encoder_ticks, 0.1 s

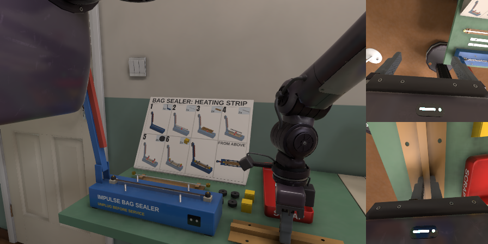R joints 88 80 -122 107 -57 -10 25, 352 -402 20, 0 0 -100, 100 -2 0, 13. L joints 139 44 -132 97 -83 33 132, 494 287 347, 0 0 -100, 0 -100 0, 110. Torso joints 775. Base. Camera -130 -349 341, 92 33 -18, 34 -94 0
3046,2955,655,3264,1404,1931,2335,13,3634,2543,547,3146,1109,2421,3552,110,775,0,0,2048

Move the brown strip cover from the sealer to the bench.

3044,2953,655,3261,1406,1932,2334,10,3634,2543,547,3146,1109,2421,3552,110,775,0,0,2048
